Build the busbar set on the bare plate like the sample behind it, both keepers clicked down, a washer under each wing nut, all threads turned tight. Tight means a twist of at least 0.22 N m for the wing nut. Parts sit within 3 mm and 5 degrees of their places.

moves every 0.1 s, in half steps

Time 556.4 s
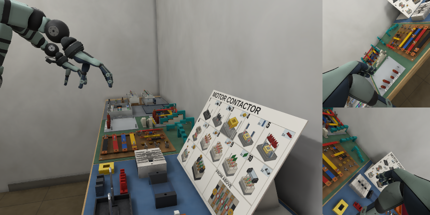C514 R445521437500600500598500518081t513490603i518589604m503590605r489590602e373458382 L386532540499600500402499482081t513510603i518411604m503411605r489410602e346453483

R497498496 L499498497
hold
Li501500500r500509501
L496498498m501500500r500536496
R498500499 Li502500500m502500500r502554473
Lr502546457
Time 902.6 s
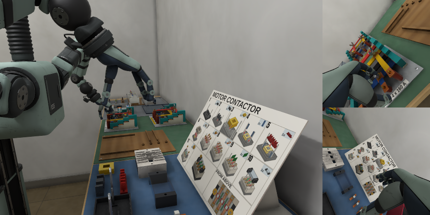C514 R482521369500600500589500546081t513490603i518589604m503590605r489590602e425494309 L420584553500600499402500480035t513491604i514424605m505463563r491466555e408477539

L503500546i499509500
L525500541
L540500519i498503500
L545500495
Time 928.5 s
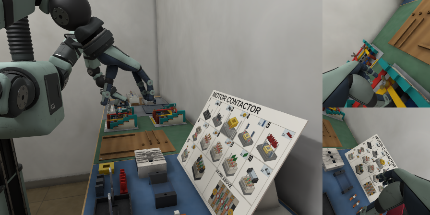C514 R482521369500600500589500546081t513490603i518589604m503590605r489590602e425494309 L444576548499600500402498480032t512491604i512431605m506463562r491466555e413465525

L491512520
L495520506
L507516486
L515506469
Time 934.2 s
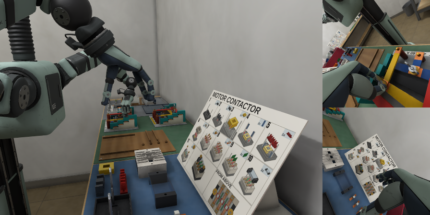C514 R483522369500600500589500546081t513490603i518589604m503590605r489590602e425494309 L448582549499600500526501597002t517470604i513448605m506463554r491465548e431492534

L486500498500546504500e527508480
L494498499501482498500e491500509
Lt493487495r500499499
hold
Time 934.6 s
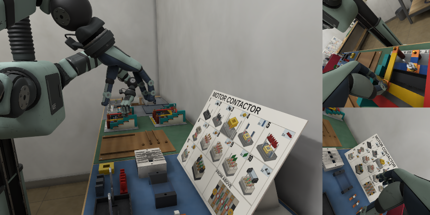C514 R482521369500600500589500546081t513490603i518589604m503590605r489590602e425494309 L448582549501600500529500596002t517470604i513449605m506462553r491464548e431492534

hold
hold
L499498497500500500500
hold
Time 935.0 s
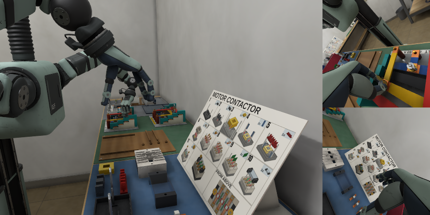C514 R483522369500600500589500546081t513490603i518589604m503590605r489590602e425494309 L448582549500600500529500596002t517470604i513449605m506462553r491464547e431492534

hold
hold
L498498499500500500500
hold
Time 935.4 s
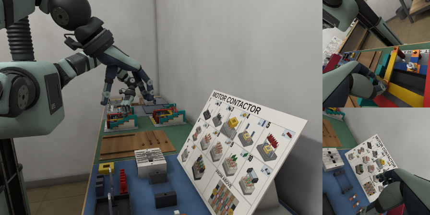C514 R482521369500600500589500546081t513490603i518589604m503590605r489590602e425494309 L448582549501600499529500596002t518470604i513448605m506462553r491464547e431492535

hold
hold
L496498498501488503500t497490497i502511497
L495498497501478503500t499497499i501504499
L495498497499472502500t501500500i500499500
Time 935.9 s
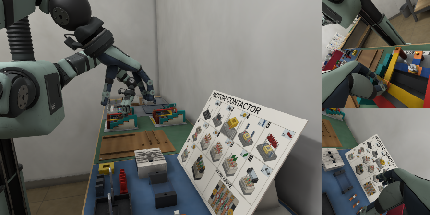C514 R482521369500600500589500546081t513490603i518589604m503590605r489590602e425494309 L448582549500600500521500598003t517471604i513448605m506462553r491464547e430491535

L495496497500474500500t501500500
L496484498500484500500t501500500i500499500
L496472498t500500499i500499500
L496470498t500502500i500498500
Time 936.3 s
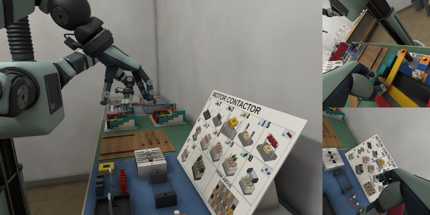C514 R482521369500600500589500546081t513490603i518589604m503590605r489590602e425494309 L448579549499600499508501600005t518472604i513446606m506462553r491464547e427488536

L498474499500496500500i500498500
L498484499500480500500t500502500i500498499
L496494498500462500500t498502500i500500499m500501503r500501503
L496500498498444499500t497503500m500500505r500501504
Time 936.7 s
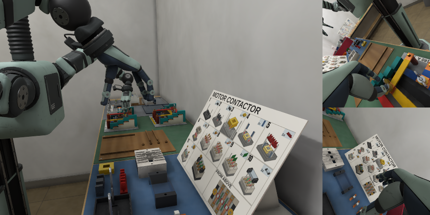C514 R482521369500600500589500546081t513490603i518589604m503590605r489590602e425494309 L448576549499600499494500600008t517474604i513444605m506462553r491464547e424485536

L498500499498432499500t496502500i500501500m500500505r500501504
L497498501500434500500t497502500r500501505
L498500499500446500500r500501504
L499514497500470500500t499501500m499500502r500501504
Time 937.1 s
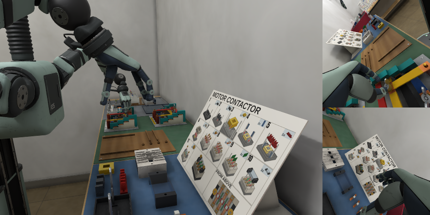C514 R482521369500600500589500546081t513490603i518589604m503590605r489590602e425494309 L448576549499600499450501587010t514476604i513445605m506462558r492466553e418480536

L498530499
L498532499t499500500
L499524502m500500502
hold
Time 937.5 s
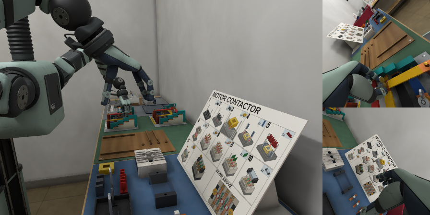C514 R482521369500600500589500546081t513490603i518589604m503590605r489590602e425494309 L448582549499600499447501585010t513476604i513445605m505462560r492466555e419483538

L496502498
L497498496m500500501
hold
hold
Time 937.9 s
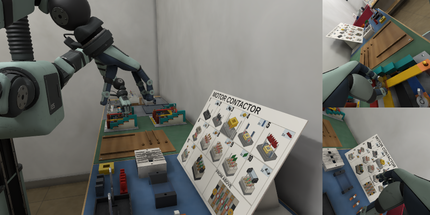C514 R482521369500600500589500546081t513490603i518589604m503590605r489590602e425494309 L447583549499600499447501585010t513476604i513445605m505463561r492466555e419483538

Lm500501501
Lt500497500i500502500
L500498500t500496500i500503500
Li500503500
Lt500496500i500504500
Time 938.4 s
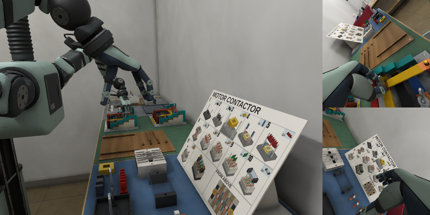C514 R482521369500600500589500546081t513490603i518589604m503590605r489590602e425494309 L448582549499600499447501585005t513473604i513447605m505464562r492466555e419483538

L498500499500524500500t500496500i500504500
L498500499500566500500t500501500i500502500
L498500499500598500500t500496499i500504499
L500500500500608500500t501491497i502509497m500500498r500500498
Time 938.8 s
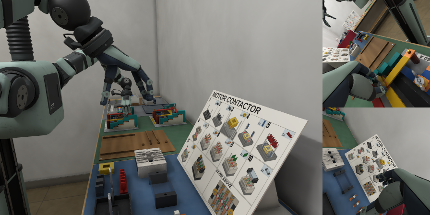C514 R482521369500600500589500546081t513490603i518589604m503590605r489590602e425494309 L448583549499600499496501600004t513473604i513448605m505464562r492466555e424489538

L500498500500608500500t500488496i502511496m500500497
L498498499500608500500t500491497i502510497r500500497e564522458
L496498498498608499500t496494498i502509497m500500497e573510435
L494498499498610499500t494492498i502511497m500500497r500500498
